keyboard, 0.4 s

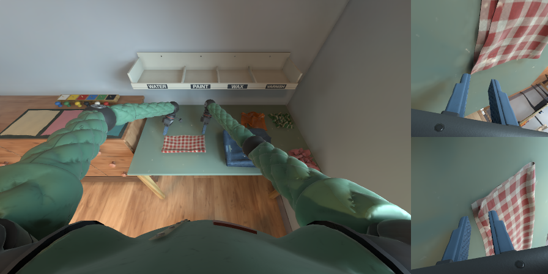R -14 827 685, -24 79 -56, 0 -58 -82, 26. L -312 824 671, -37 76 -54, 1 -57 -82, 27. Base. Head 0 52. Camera 1621, 0 79 61, 100 0 0

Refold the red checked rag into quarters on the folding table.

R> r10 w15 i8 q2 l2 z5 L> a1 r9 w21 i9 q2 l4
